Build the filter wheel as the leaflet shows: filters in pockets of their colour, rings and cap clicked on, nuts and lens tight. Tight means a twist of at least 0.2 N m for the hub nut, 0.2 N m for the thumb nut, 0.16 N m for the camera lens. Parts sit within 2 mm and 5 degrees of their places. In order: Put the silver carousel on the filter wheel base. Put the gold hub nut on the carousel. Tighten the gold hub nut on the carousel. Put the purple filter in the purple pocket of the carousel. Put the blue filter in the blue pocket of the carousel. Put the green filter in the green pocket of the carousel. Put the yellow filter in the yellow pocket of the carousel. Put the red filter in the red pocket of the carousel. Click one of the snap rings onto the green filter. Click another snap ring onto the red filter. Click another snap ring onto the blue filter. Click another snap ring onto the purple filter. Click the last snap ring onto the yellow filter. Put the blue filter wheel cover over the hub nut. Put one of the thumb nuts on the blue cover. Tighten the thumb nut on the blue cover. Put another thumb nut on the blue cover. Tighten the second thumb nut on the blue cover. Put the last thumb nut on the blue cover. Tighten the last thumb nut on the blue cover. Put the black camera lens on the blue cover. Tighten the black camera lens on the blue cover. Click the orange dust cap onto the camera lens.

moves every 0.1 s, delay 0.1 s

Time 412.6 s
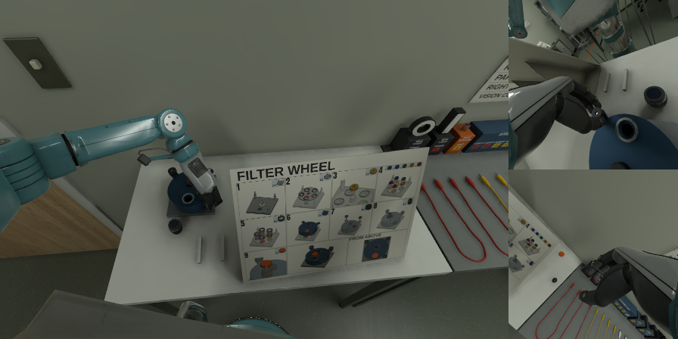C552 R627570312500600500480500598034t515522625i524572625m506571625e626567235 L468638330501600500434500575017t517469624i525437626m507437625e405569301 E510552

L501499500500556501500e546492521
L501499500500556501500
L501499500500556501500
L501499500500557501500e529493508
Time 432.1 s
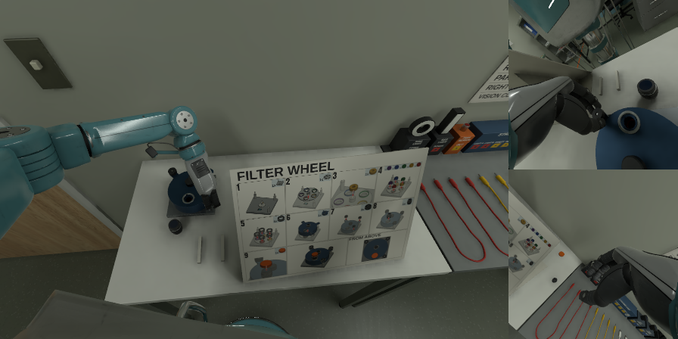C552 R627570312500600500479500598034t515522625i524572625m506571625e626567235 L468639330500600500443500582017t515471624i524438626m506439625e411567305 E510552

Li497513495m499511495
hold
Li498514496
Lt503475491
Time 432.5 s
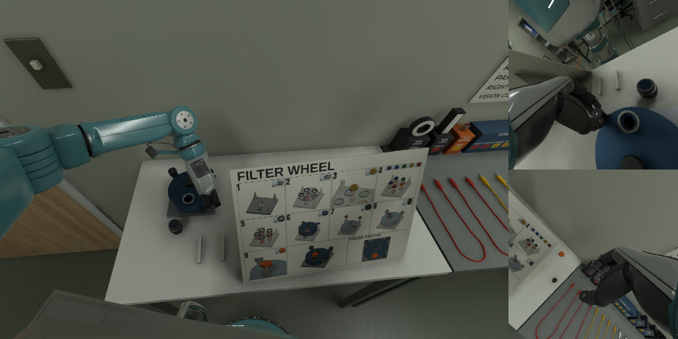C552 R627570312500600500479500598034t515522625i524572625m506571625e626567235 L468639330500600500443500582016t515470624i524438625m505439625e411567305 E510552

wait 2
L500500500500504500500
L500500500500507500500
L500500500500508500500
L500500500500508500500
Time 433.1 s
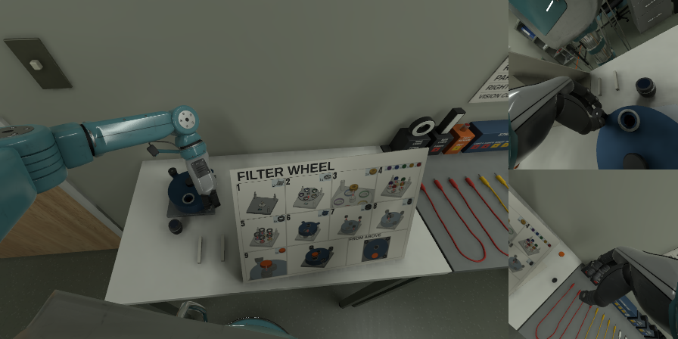C552 R627570312500600500479500598034t515522625i524572625m506571625e626567235 L468639330500600500447500585015t515470624i525439626m505440625e412567306 E510552

L500500500500508500500
L500500500500508500500
L500500500500508500500t503474491i496514495
L500500500500508500500
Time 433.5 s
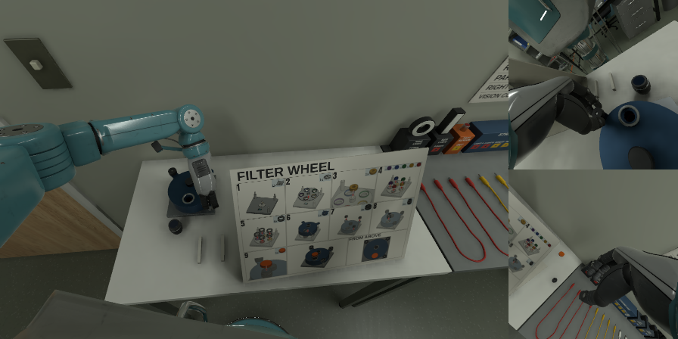C552 R627570312500600500479500598034t515522625i524572625m506571625e626567235 L468639330500600500458500591015t515470624i525439626m505440625e415567307 E510552

L500500500500508500500
L501500500500508500500
L501500500500508501500t502473489i498516494m501511495e507496504
L501500500500508500500t502472489
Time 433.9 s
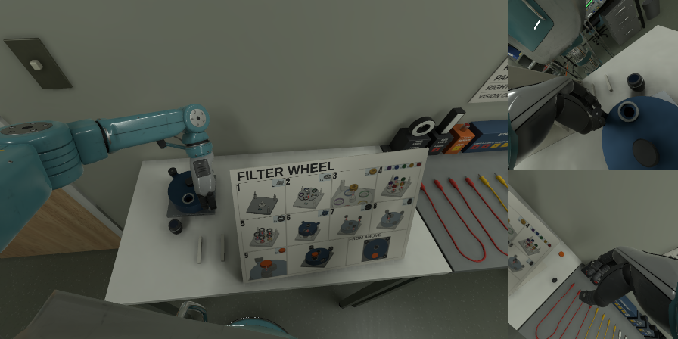C552 R627570312500600500479500598034t515522625i524572625m506571625e626567235 L468639330500600500469500595016t516470624i523438626m505440625e418567308 E510552

L500500500500508500500t502469487i498518493m500512494
L500500500500508500500i497518493m499513494
L500500500500508500500t502468486
L500500500500508500500t502468486
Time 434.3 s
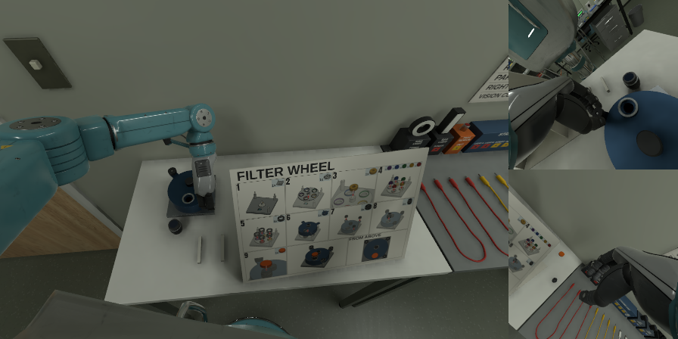C552 R626570312500600500479500598034t515522625i524572625m506571625e626567235 L468638330500600500480500598015t516469624i525439626m506440625e421566309 E510552

L500500500500508500500t503467485i495519492
L501500500500508500500m499514494
L501500500500508500500
L501500500501508500500m500514493
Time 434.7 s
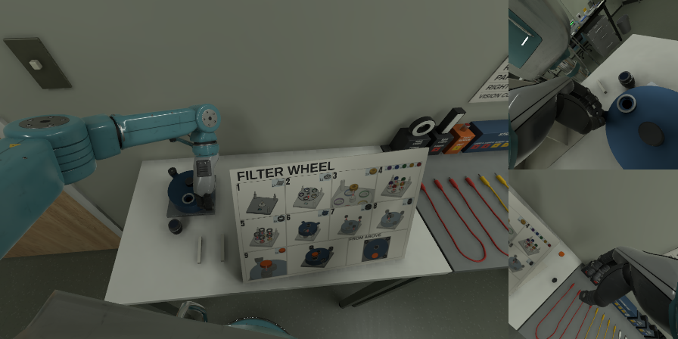C552 R627570312500600500479500598034t515522625i524572625m506571625e626567235 L468638330500600499492501600015t516469624i525438626m506440625e424566310 E510552

L501500500501508500500
L501500500500508500500
L500500500500508500500
L500500500500508500500
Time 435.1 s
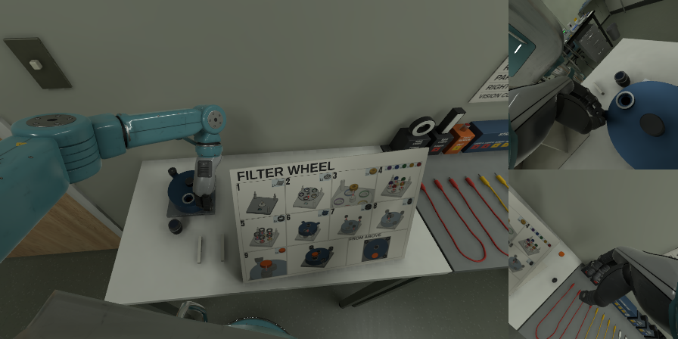C552 R627570312500600500479500598034t515522625i524572625m506571625e626567235 L469638330500600500504500600015t517469624i524438626m506440625e426566310 E510552

L500500500500505500500
hold
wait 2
L500500500500499500500t500476491i497515495m499510496
L499500500500496500500t500493498i499504499m500503499
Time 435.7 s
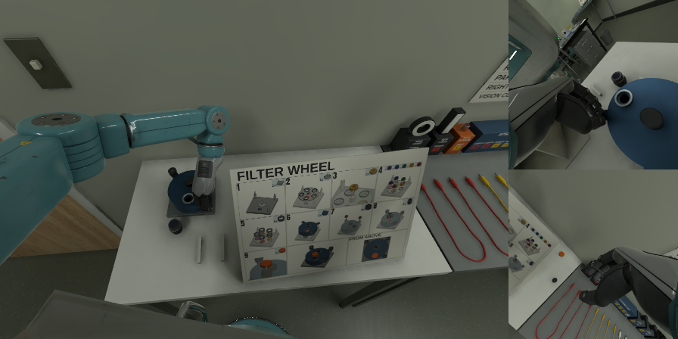C552 R627570312500600500479500598034t515522625i524572625m506571625e626567235 L468638330500600500511500599015t517469624i524438626m507440625e427566311 E510552

L499500500500488500500t500501500i500499500m500499500
L499500500500479500500t500501500i500499500m500499500e485499497
L499500500500465500500t501501500i500498500m500498500
L499500500500453500500t501501500i500498500m500498500
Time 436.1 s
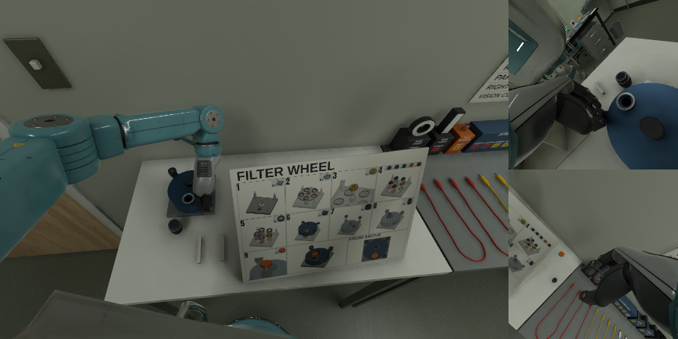C552 R626570312500600500479500598034t515522625i524572625m506571625e626567235 L468638330500600500494500600020t516472625i524436626m507438625e424566310 E510552

L499500499500447500500t501504499i500494499m500495499
L499500499500445500500t499504500i500496500m500495500e454499478
L499500500500445500500i500498500
L500500500500446499500t499500500
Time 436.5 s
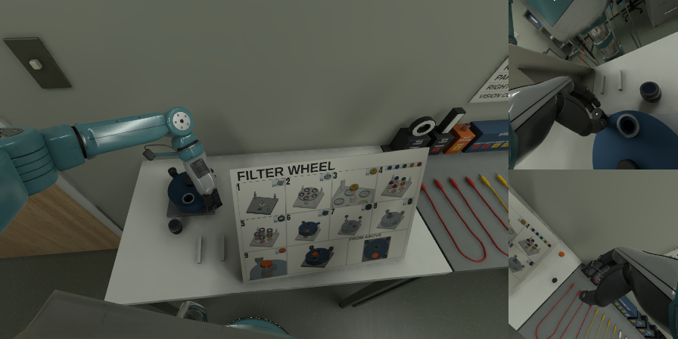C552 R627570312500600500479500598034t515522625i524572625m506571625e626567235 L468638330499600500429499570027t517475624i524432626m507433625e407566303 E510552

L500500500500450499500t499499500
L499500500501454499500e472489481
L500500499501458500500
L501499498500461499500e484498485
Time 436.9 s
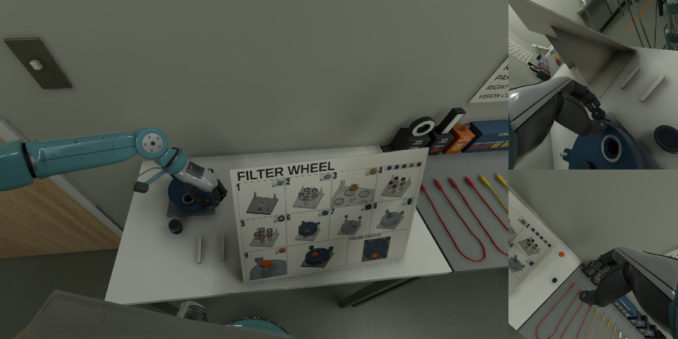C552 R627570312500600500479500598034t515522625i524572625m506571625e626567235 L468639330499600500400499504028t516475624i524432626m507432625e392564294 E510552

L501500498500464499500e488512481
L501500499500462499500e492525476
L501500500500458500500e498535473
L500500501501459500500
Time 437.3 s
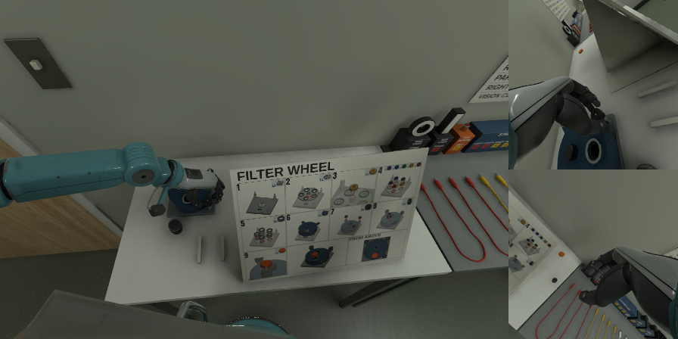C552 R627570312500600500479500598034t515522625i524572625m506571625e626567235 L468639329500600499413499450028t515475624i524432626m507432625e387568286 E510552

L499499502501474500500
hold
hold
L500501499
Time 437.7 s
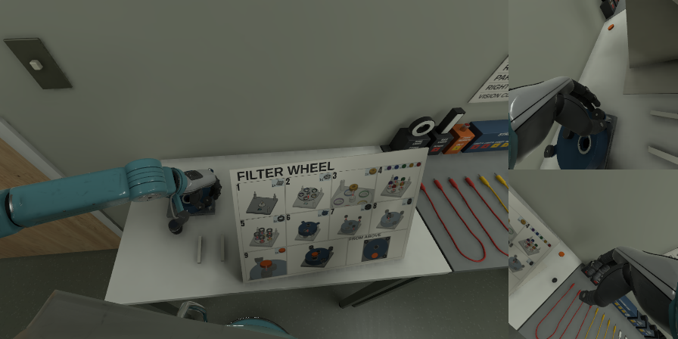C552 R626570312500600500479500598034t515522625i524572625m506571625e626567235 L468638330500600500439500421028t515475624i524432626m507432625e388576281 E510552

hold
Li500503499m500501500
L500500500500501500500t500494500i500507499m500505500
L499500501500503500500t500489500
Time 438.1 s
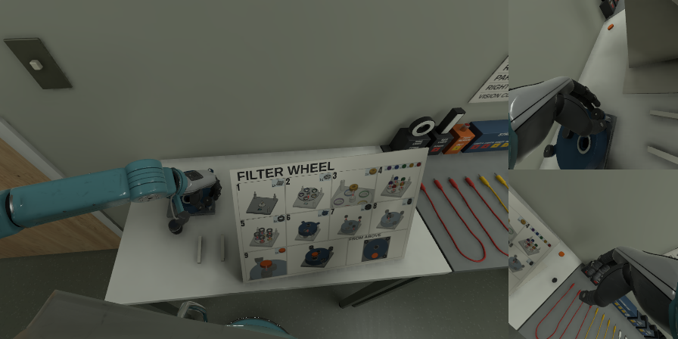C552 R627570312500600500479500598034t515522625i524572625m506571625e626567235 L468638329500600500439500421028t515475624i524432626m507432625e388576281 E510552

L499500501500508500500t500493500m500505500
L500501501500515500500t500501500i499500500m500506500
L500501501500521500500t500496498i499502499m500503498
L500500501500526500500t500488496i499505498m500505497
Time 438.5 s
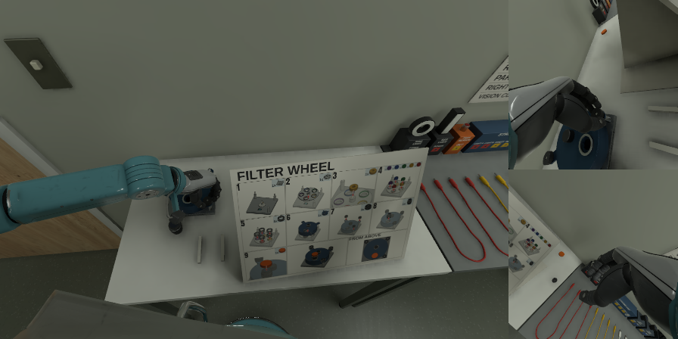C552 R627570312500600500479500598034t515522625i524572625m506571625e626567235 L468638330500600500429500429019t516471625i524437625m507436626e387574282 E510552

L499500500500528500500t500483495i499507498m499505497
L500500500500529499500t500486496i499506499m499505498
L500499501500530499500t500486496
L500499501500530500500t500484495i499508498m500506498
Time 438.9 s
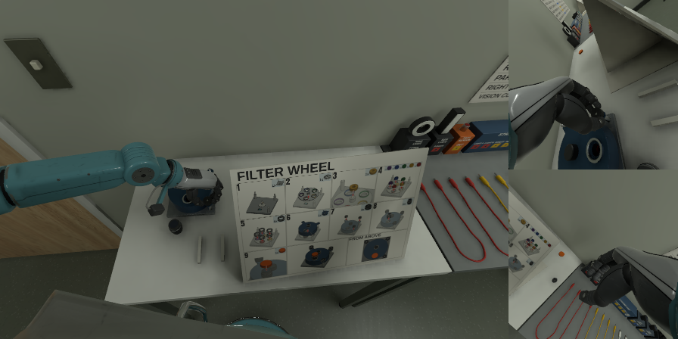C552 R627570312500600500479500598034t515522625i524572625m506571625e626567235 L468639330500600500407500462017t516469624i524438625m506437625e387568286 E510552

L500500501500530500500m500507498
L501500501500530500500
L501499501500530500500t499484495
L501499501500530500500
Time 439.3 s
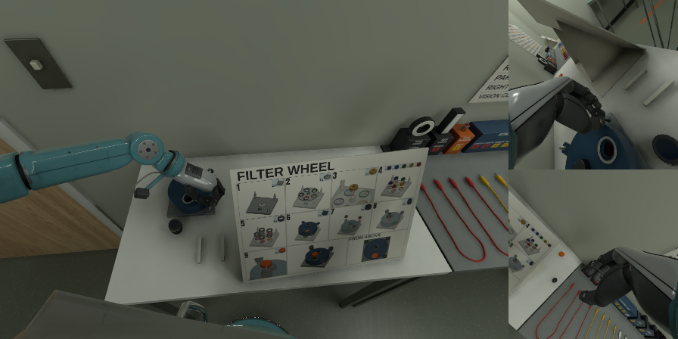C552 R627570312500600500480500598034t515522625i524572625m506571625e626567235 L468639330500600500400500505017t516469624i524438625m506437625e392568291 E510552

L501500501500530500500
L501500501500530500500
L501499501500530501500
L501499500500530501500
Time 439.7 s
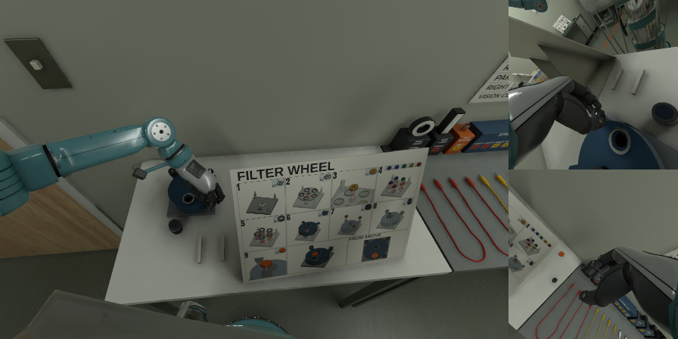C552 R627570312500600500480500598034t515522625i524572625m506571625e626567235 L468639330501600500412501547017t516469624i525438625m506437625e400571297 E510552

L501500501501530501500
L501500500501530500500
L501499500500530501500
L501499501500531501500
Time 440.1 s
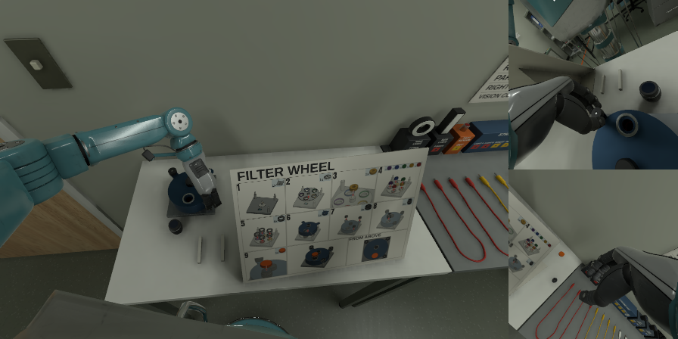C552 R627570312500600500480500598034t515522625i524572625m506571625e626567235 L468639330501600500440500580017t516469624i525438625m506437625e410571303 E510552

L501499501500531501500
L501499500500530501500e524495511
L501499500500530501500
L501499500501530501500
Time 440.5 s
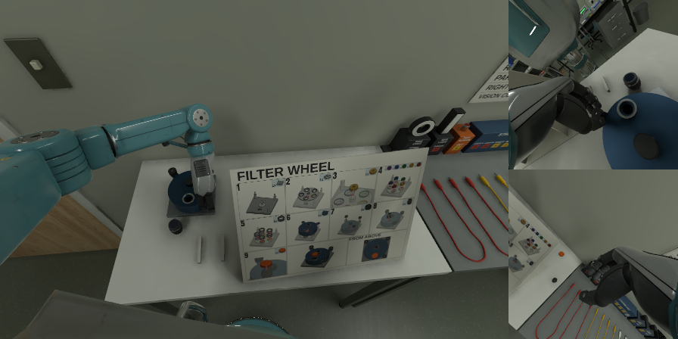C552 R627570312500600500480500598034t515522625i524572625m506571625e626567235 L468639330501600500480501598016t516469624i525438625m506437625e421570307 E510552

L501499500501522501500
L501499500500511500500
hold
hold
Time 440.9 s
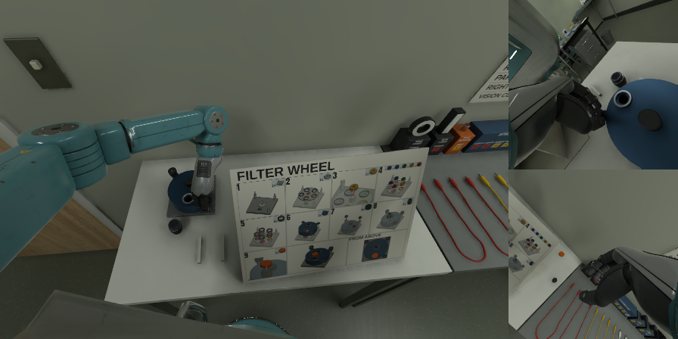C552 R627570312500600500480500598034t515522625i524572625m506571625e626567235 L468638330501600500511500599017t516469624i525438625m506437625e426569309 E510552

Lt499485495
L501499500501498501500t499493498i499504499m500503499
L501499500501495501500t500501500i500499500m500499500
L501500500500489500500
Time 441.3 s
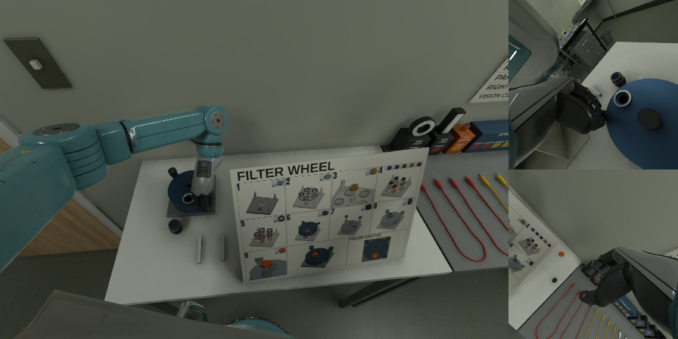C552 R627570312500600500479500598034t515522625i524572625m506571625e626567235 L468638330500600500511500599017t516469624i525438625m506437626e427569309 E510552

L501500500500480500500t500502500i500498500m500498500
L500500500500465500500t500502500i500498500m500498500e475502492
L499500500500453500500t500503500i500497500m500496500
L498500500500447500500t500503500
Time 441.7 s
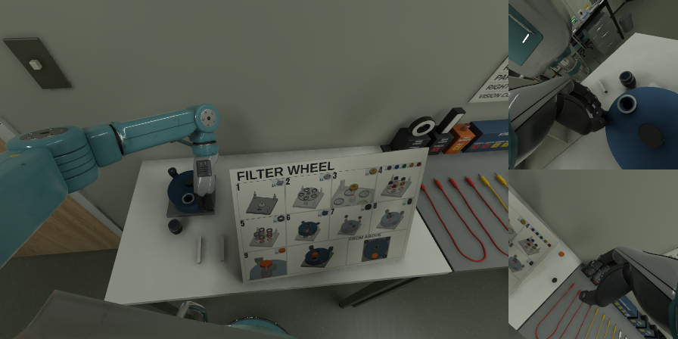C552 R626570312500600500479500598034t515522625i524572625m506571625e626567235 L468638330500600500480500598022t516472624i525435626m506435626e421570307 E510552

L499500499500445500500t500502500i500498500e454502476
L499501499500445499500i499499500
L499501500500446499500
L499500500500449499500
